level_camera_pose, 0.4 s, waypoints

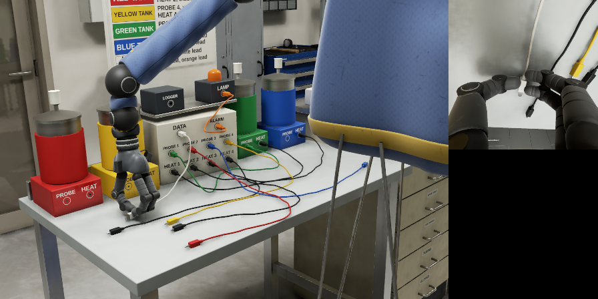R -258 562 1313, 6 99 -14, 81 -13 -57, 5, tips 0 -16 159, 15 12 160, -15 13 160. Base. Camera 575, -1 28 96, 100 3 0
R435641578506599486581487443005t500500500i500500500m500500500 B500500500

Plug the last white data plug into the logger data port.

R435641578506599486581487443000t500507497i500493496m500493497
